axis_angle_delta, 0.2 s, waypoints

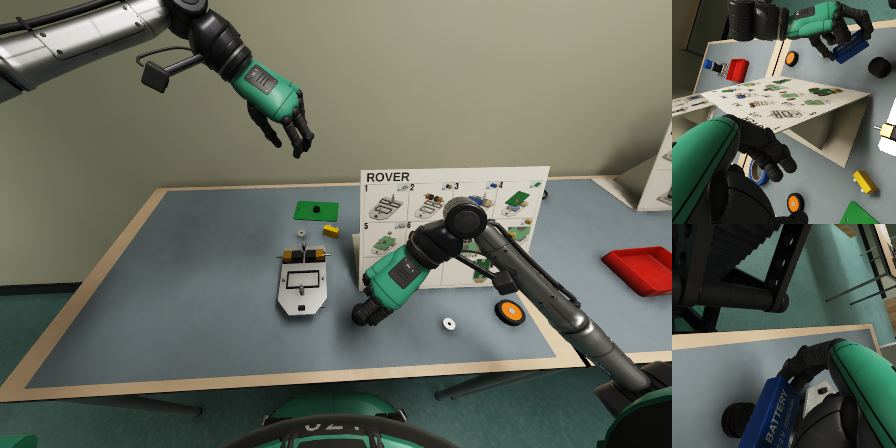R 304 -96 915, 23 14 -96, -66 75 -5, 66, tips 15 6 125, 24 87 125, 6 87 125, -10 41 57, -22 41 52. L 530 79 1123, 32 -10 -94, 47 88 7, 34, tips 15 -23 124, 24 -71 125, 6 -71 125, -10 -40 66, -21 -39 59. Base. Head -2 42. Camera 118 -2 1340, 68 -2 -73, -3 -100 0

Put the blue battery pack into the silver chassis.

right position: 2.2 5.9 2.0; rotation: 0.26 0.10 -0.96 13.8; gripper: 5.1; thumb: 0.0 1.1 0.0; index: 0.0 -0.7 0.0; middle: 0.0 -0.6 -0.1; ring: 0.0 0.0 0.0; little: 0.0 0.0 0.0
left position: 0.0 0.1 0.0; rotation: 0.15 -0.14 -0.98 0.2; gripper: 3.4; thumb: 0.0 -0.1 0.0; index: 0.0 0.1 0.0; middle: 0.0 0.0 0.0; ring: 0.0 -0.1 0.0; little: -0.1 0.0 0.0
base: 0.0 0.0 0.1
head: 0.2 -0.1
